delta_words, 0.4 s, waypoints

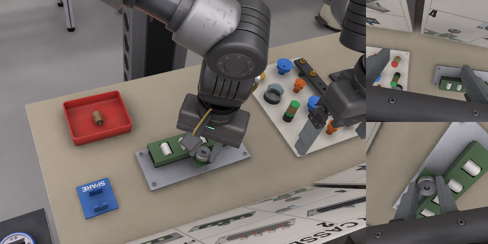R 108 579 382, 0 100 0, -95 0 30, 28. L 298 456 344, 0 100 0, -94 0 -33, 110. Camera 635, 9 79 61, 99 -12 0

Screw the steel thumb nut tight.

R down 1 cw 52 close 28 L right 0
